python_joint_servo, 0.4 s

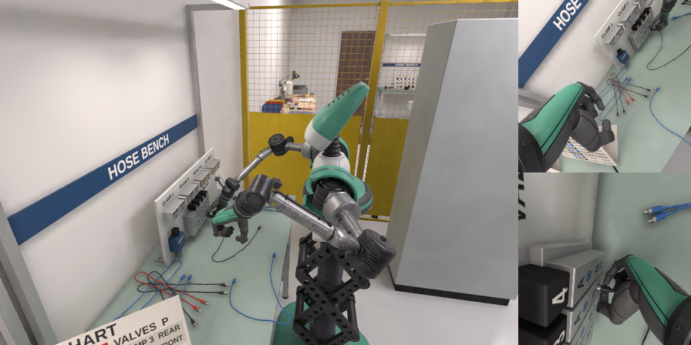R joints 91 34 -120 83 -109 33 1, 615 -111 52, 59 67 -46, -2 -55 -83, 5, tips 16 32 106, 19 59 108, 7 45 63, -10 43 56, -22 42 51. L joints 103 115 -68 111 114 -88 -23, 290 482 380, 0 0 -100, -91 42 0, 10, tips 17 -29 107, 18 -65 108, 6 -44 74, -10 -40 66, -21 -39 60. Torso joints 336. Base. Camera 81 1137 886, 18 -90 -40, -98 -20 -1
right.servo_j([1.595, 0.602, -2.098, 1.445, -1.898, 0.582, 0.019])
right.gripper.move(0.005)
right.move_thumb(0.016, 0.032, 0.106)
right.move_index(0.019, 0.059, 0.108)
right.move_middle(0.007, 0.045, 0.063)
right.move_ring(-0.010, 0.043, 0.056)
right.move_little(-0.022, 0.042, 0.051)
left.servo_j([1.802, 2.003, -1.188, 1.933, 1.988, -1.527, -0.407])
left.gripper.move(0.010)
left.move_thumb(0.017, -0.029, 0.107)
left.move_index(0.018, -0.065, 0.108)
left.move_middle(0.006, -0.044, 0.074)
left.move_ring(-0.010, -0.040, 0.066)
left.move_little(-0.021, -0.039, 0.060)
torso.move(0.336)
base.move(0.000, 0.000, 0.000)

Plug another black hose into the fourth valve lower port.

right.gripper.move(0.011)
right.move_thumb(0.016, 0.028, 0.107)
right.move_index(0.018, 0.065, 0.108)
right.move_middle(0.007, 0.045, 0.071)
right.move_ring(-0.010, 0.041, 0.062)
right.move_little(-0.021, 0.040, 0.056)
left.move_thumb(0.017, -0.029, 0.106)
left.move_index(0.017, -0.065, 0.108)
left.move_middle(0.006, -0.044, 0.075)
left.move_ring(-0.011, -0.040, 0.066)
left.move_little(-0.021, -0.040, 0.059)
